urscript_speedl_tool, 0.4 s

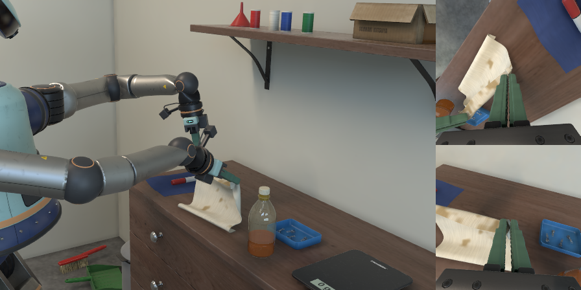R 56 451 1249, 57 52 64, 75 -1 -66, 7. L -38 447 1388, 19 98 -4, 13 2 99, 2. Camera 581, 1 28 96, 100 -3 0

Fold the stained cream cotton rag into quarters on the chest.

speedl(in_tool([-0.018, 0.003, 0.025, 0.00, 0.00, 0.00]), a=5) # right
rq_move(232) # right
speedl(in_tool([-0.004, 0.011, 0.034, 0.00, -0.01, 0.00]), a=5) # left
rq_move(239) # left
